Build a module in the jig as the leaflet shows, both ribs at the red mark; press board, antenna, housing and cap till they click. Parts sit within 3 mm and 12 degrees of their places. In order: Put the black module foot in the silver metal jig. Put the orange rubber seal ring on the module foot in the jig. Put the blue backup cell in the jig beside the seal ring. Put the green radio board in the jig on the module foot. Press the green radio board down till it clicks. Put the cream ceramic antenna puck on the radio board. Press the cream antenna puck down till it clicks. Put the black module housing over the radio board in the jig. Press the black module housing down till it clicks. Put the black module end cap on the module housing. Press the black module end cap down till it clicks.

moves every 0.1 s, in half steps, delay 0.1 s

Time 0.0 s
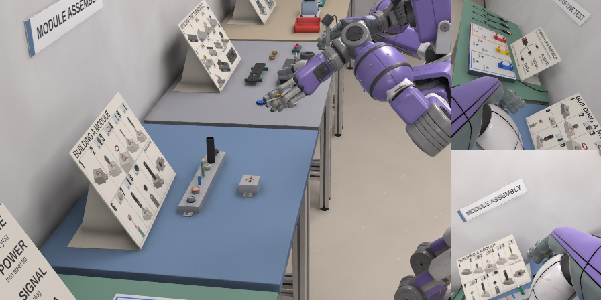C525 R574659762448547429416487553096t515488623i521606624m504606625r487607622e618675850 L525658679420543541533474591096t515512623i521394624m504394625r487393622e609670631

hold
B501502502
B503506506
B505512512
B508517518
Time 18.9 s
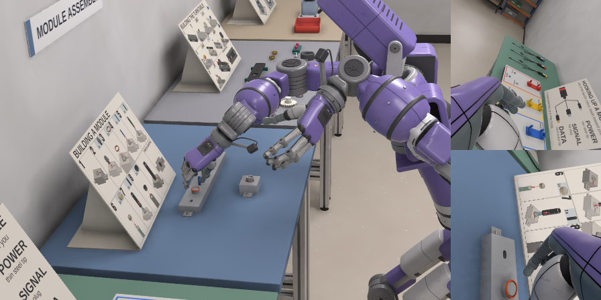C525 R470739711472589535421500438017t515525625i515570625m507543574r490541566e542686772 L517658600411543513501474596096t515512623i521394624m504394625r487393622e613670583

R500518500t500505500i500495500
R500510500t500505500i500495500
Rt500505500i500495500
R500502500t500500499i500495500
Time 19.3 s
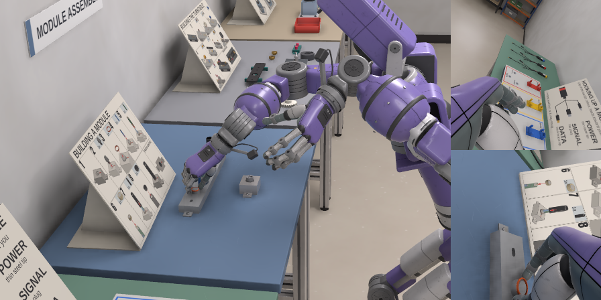C525 R470742711472589536421500438010t515529625i515565626m507543574r490541566e542688772 L517658600411543513501474596096t515512623i521394624m504394625r487393622e613670583

Rt500504499i500497499
Rt501507498i501495498m500500497r500500497
hold
R502498499m500500497r500500497
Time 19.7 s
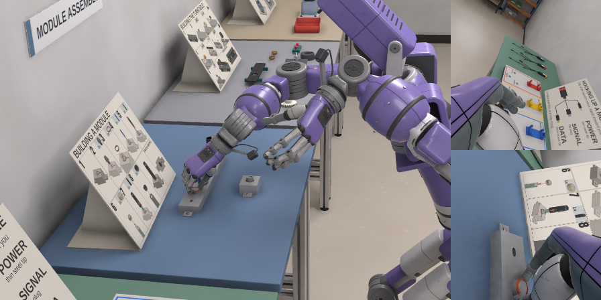C525 R470742711472589536422500438009t515530624i515564625m507544572r490541564e542688772 L517658600411543513501474596096t515512623i521394624m504394625r487393622e613670583

R500488500m500500497r500500497
R504480501m500500497
R532476510499500502500
R562480520495500505500i500498500m500500498r500501498
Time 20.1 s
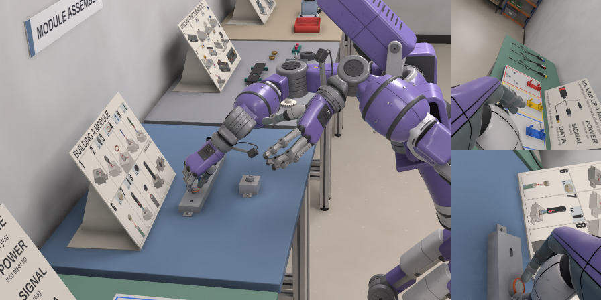C525 R471739711472589535422500438003t516534623i516561624m507544569r490541561e542686775 L517658600411543513501474596096t515512623i521394624m504394625r487393622e613670583

R578484528495500505500
R583488529495500505500t499497501i499503501m499500506r500499506
R552496516t499500501i500499501
R518500505t499501501
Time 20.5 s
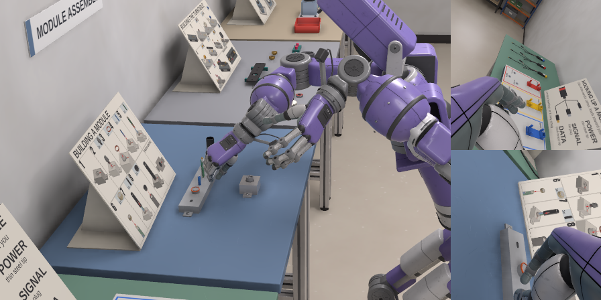C525 R487736716467589532422493438003t516535624i516561625m506543571r490540563e547685788 L517658601411543513501474596096t515512623i521394624m504394625r487393622e613670583

Rt500503500i500496500
Rt500504500i500496500
Rt500504500i500496500
Ri501496500
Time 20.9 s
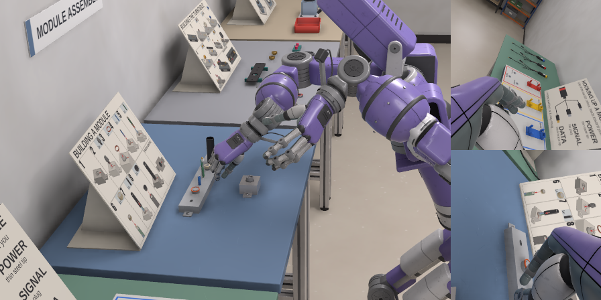C525 R488736717468589532422494438000t515538624i516556625m506544574r490540566e547685787 L517658600411543513501474596096t515512623i521394624m504394625r487393622e613670583

Rt500503500i501495500
R489500497t500493500i499506500
R463496487501500498500t500487500i499512500
R440496477503500495500t500483500i499518500
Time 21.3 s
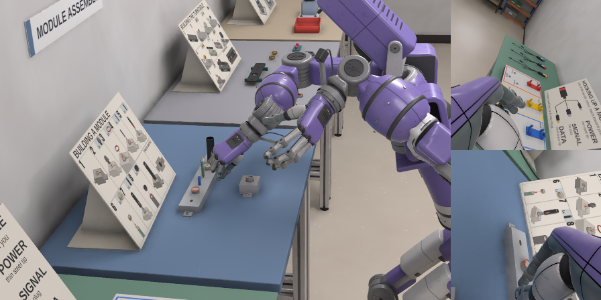C525 R484735716468589533422495438002t515534624i516559625m506544574r490540566e546684785 L517658601411543513501474596096t515512623i521394624m504394625r487393622e613670583

R430498474505500495500t500486500i499514500
R438502478505500496500
R456506485
R475508492501500498500
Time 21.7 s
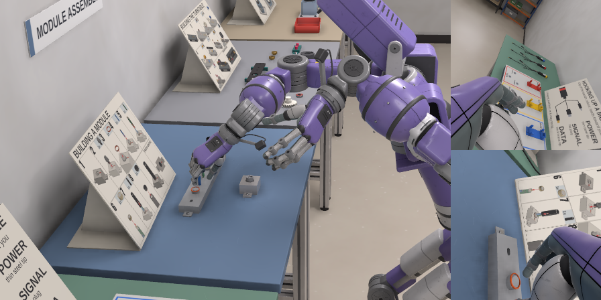C525 R471736711471589536421500438022t515521624i515573625m506544574r490540566e542684774 L517658600411543513501474596096t515512623i521394624m504394625r487393622e613670583

hold
hold
hold
R498512499507498494500
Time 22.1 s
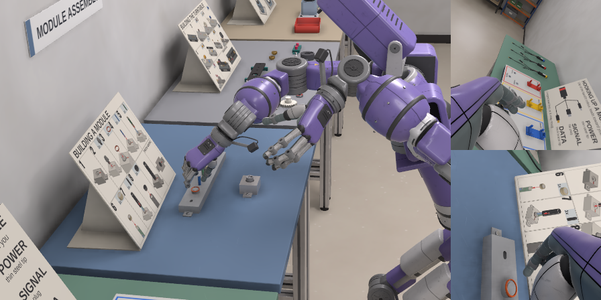C525 R470736711473589536421501438023t515520624i515573625m506544574r490540566e542684772 L517658600411543513501474596096t515512623i521394624m504394625r487393622e613670583

R495522497511498487500
R497524497509500487500
R499518498507500494500
R500510500503500497500
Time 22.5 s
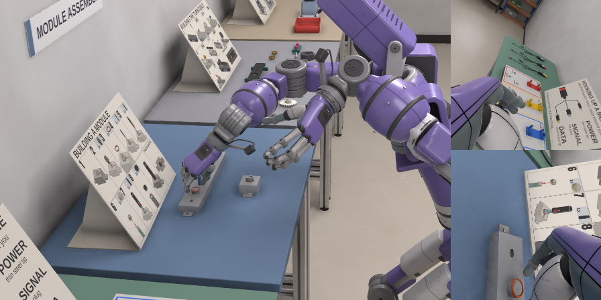C525 R470741711479588542422511438023t515520624i515573625m506544574r490540566e541685767 L517658600411543513501474596096t515512623i521394624m504394625r487393622e613670583

R500506500
hold
hold
R501504502497500503500t500506500i500495500
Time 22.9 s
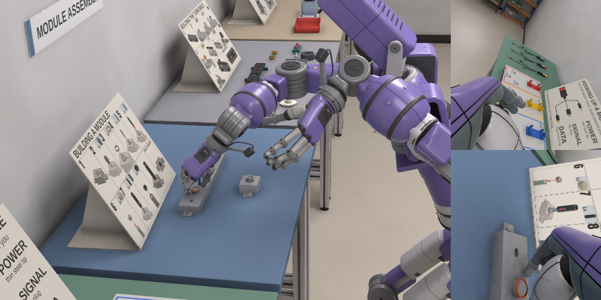C525 R470741710480589542422511438023t515520624i515573625m506544574r490540566e541685766 L517658600411543513501474596096t515512623i521394624m504394625r487393622e613670583

R501502502495500505500
Ri500495500
R500502500499500502500t500504500i500494500
Rt500504500i500495500
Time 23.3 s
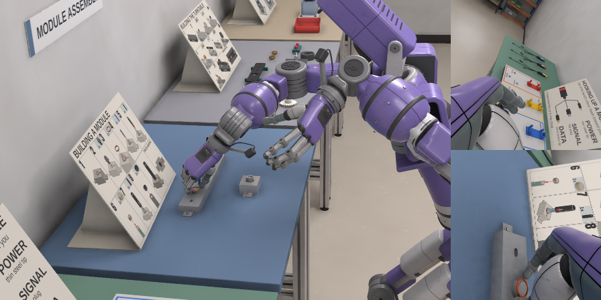C525 R470741711477589540422508438014t515526624i515568626m506543574r490540566e541686768 L517658600411543513501474596096t515512623i521394624m504394625r487393622e613670583

Ri501494500
Rt500504500i501494500
Rt499500500i500498499
Rt500504499i500494498m500500499r500500498
R501500502m500500497r500500497
Rr500500497
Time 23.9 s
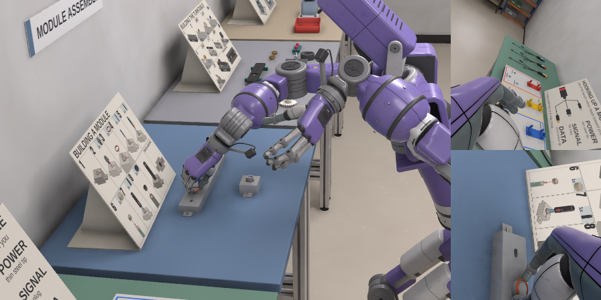C525 R470742711477589540422507438009t515529624i515564625m506544573r490540565e541686769 L517658600411543513501474596096t515512623i521394624m504394625r487393622e613670583

R500498500m500500497r500500497
R500496500i501494499m500500497r500501498
R500494500r500501498
R500494500
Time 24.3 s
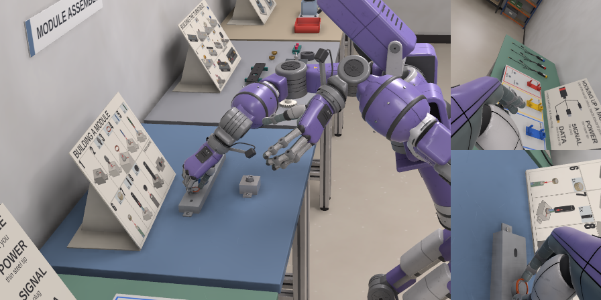C525 R470741711477589540422507438009t515530624i515564626m506544569r490541562e541685768 L517658600411543513501474596096t515512623i521394624m504394625r487393622e613670583

hold
hold
hold
hold
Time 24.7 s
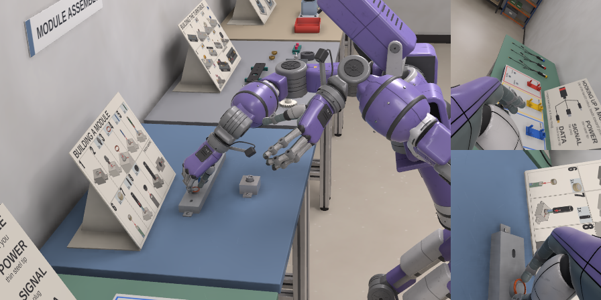C525 R470741711477589540422507438011t515529624i515565626m506544569r490541561e541685768 L517658600411543513501474596096t515512623i521394624m504394625r487393622e613670583

Rt500502500i500498500
Rt500499500i500501500
hold
Rt500498500i500501500
Rt500497500i500502500
Rt500497500i500503500
Rt500496500i500505499m500500502r500500502
Rr500499503
Rm500500502r500499504
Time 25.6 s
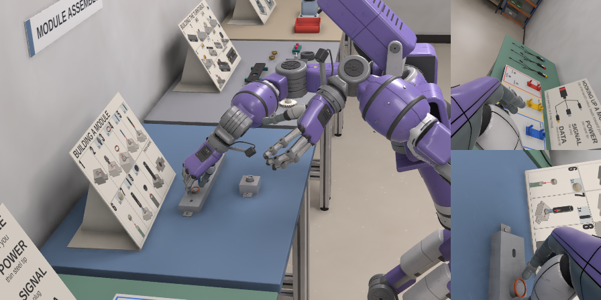C525 R470741711477589540422507438017t515525624i516570625m506544570r490541563e541685768 L517658600411543513501474596096t515512623i521394624m504394625r487393622e613670583

Rm500500502
R500500500499500502500i499500500m500500502r500500502
R501504502494500508500m500500502
R502506501492500508500i500499500m500500502
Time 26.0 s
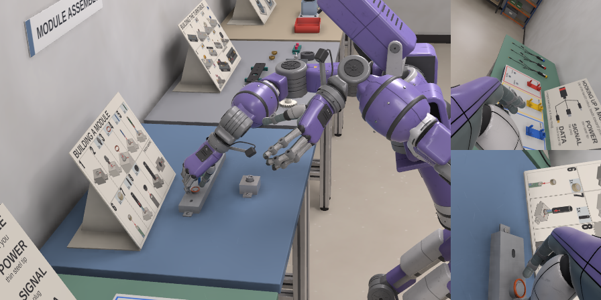C525 R470741711474589537422503438018t515524624i515571625m506543573r490540566e541686770 L517658600411543513501474596096t515512623i521394624m504394625r487393622e613670583

R502506499493500506500m500500502
R500504500
hold
hold
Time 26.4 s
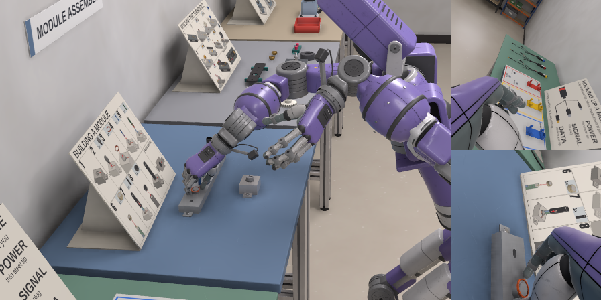C525 R470742711472589535422500438017t515524624i515570625m506543574r490540566e542687772 L517658600411543513501474596096t515512623i521394624m504394625r487393622e613670583

Rt500502500i500498500
Rt500504500i500496500
Rt500504500
Rt500504500i500496500
Rt500504500i500496500
Rt500504500i500496500
Rt500499500i500498500
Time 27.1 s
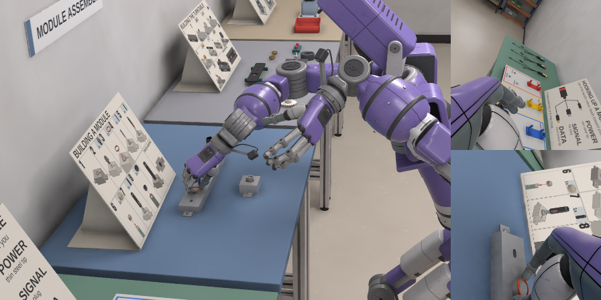C525 R470742711472589535422500438011t515528624i515565626m506543574r490540566e542687772 L517658600411543513501474596096t515512623i521394624m504394625r487393622e613670583

Rt500503499i500496499m500500499r500500499
Rt500505499m500500497r500500497
Rt500506499i500495499
Rt500506499m500500497r500500497
Rm500500497r500501497
Rm500500497
Rm500500497r500501498
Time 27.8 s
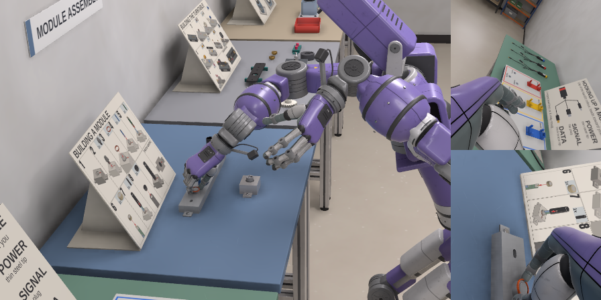C525 R470742711472589535422500438009t515529624i515564626m506544568r490541560e542687772 L517658600411543513501474596096t515512623i521394624m504394625r487393622e613670583

hold
R498498501
R498488501
R504480501
R532478510495500504500
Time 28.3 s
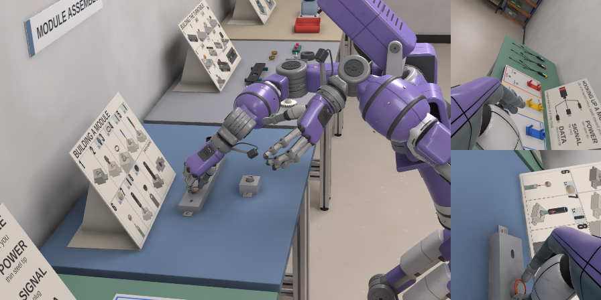C525 R471739711471589535422500438004t515533624i516561625m506544567r490541560e542686772 L517658600411543513501474596096t515512623i521394624m504394625r487393622e613670583

R562482522488500508500t500503499i500497499
R579484530486500508500
R570490526489500505500t500501501i500498501m500500507r500499506
R537498513
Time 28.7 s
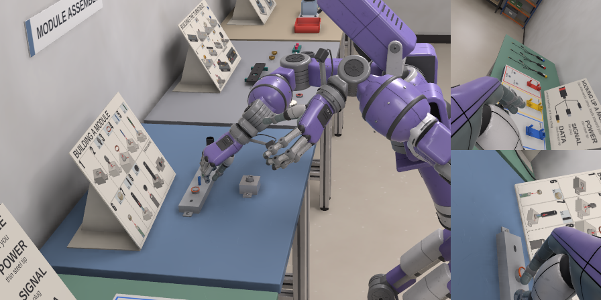C525 R485736715466590527422490438001t515535623i516559625m506543569r490541561e547685787 L517658601411543513501474596096t515512623i521394624m504394625r487393622e613670583

Rt500501501i500498501
Rt500504500i501495500
R500500500t500504500i501495500
R500500500t499500500i500497500
